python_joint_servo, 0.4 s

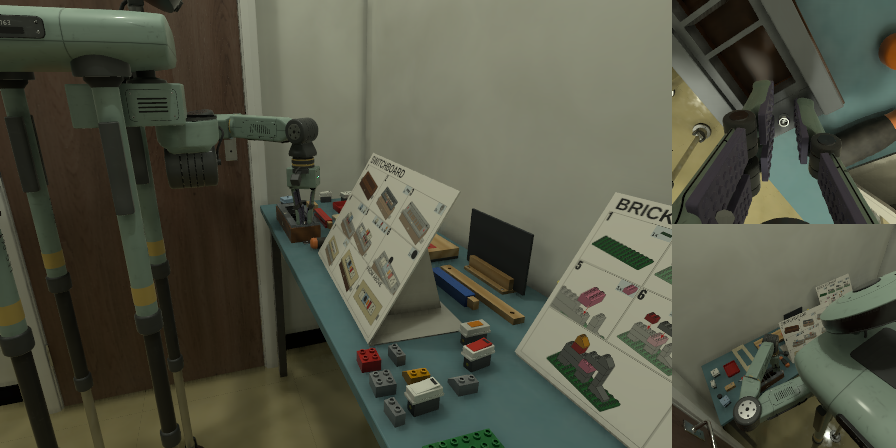R joints -91 98 82 140 79 89 71, 514 104 828, 0 0 -100, 86 -51 0, 14. Torso joints 601. Base. Camera 255 -994 1184, 29 90 -32, 95 -31 -1
arm.servo_j([-1.589, 1.703, 1.432, 2.448, 1.381, 1.555, 1.239])
arm.gripper.move(0.014)
torso.move(0.601)
base.move(0.000, 0.000, 0.000)

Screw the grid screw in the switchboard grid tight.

arm.servo_j([-1.606, 1.760, 1.449, 2.457, 1.358, 1.501, 0.624])
arm.gripper.move(0.000)
